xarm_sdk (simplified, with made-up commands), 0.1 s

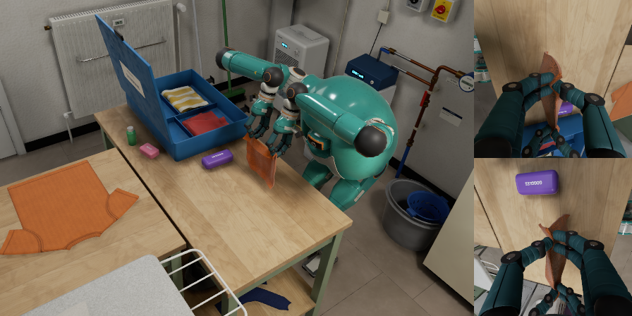R 447 -51 973, 31 1 -95, -95 1 -31, 0, tips 0 -8 143, 12 7 145, -12 7 144. L 445 77 974, 30 1 -95, 95 0 30, 0, tips 0 6 142, 12 -6 144, -12 -7 144. Base. Camera 1243 947 1925, -45 -62 -64, -83 56 4
right.set_servo_cartesian([446.9, -50.6, 973.3, -162.1, 0.5, -90.5])
right.set_gripper_position(0)
right.move_thumb(0.0, -7.7, 142.8)
right.move_index(11.5, 7.4, 144.5)
right.move_middle(-11.5, 7.3, 144.3)
left.set_servo_cartesian([444.8, 76.9, 974.1, 162.4, -0.9, 90.1])
left.set_gripper_position(0)
left.move_thumb(0.0, 6.4, 142.0)
left.move_index(11.5, -6.2, 143.8)
left.move_middle(-11.5, -7.3, 144.2)
base.move(0.0, 0.0, 0.0)

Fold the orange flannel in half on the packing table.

right.set_servo_cartesian([457.4, -50.7, 961.2, -162.1, 0.5, -90.5])
right.move_thumb(0.0, 17.8, 126.2)
right.move_index(11.5, -12.8, 133.7)
right.move_middle(-11.5, -12.2, 134.4)
left.set_servo_cartesian([454.7, 77.2, 961.9, 162.4, -0.8, 90.1])
left.move_thumb(0.0, -17.1, 127.1)
left.move_index(11.5, 11.7, 134.2)
left.move_middle(-11.5, 12.2, 134.1)
base.move(0.0, -0.1, 0.0)
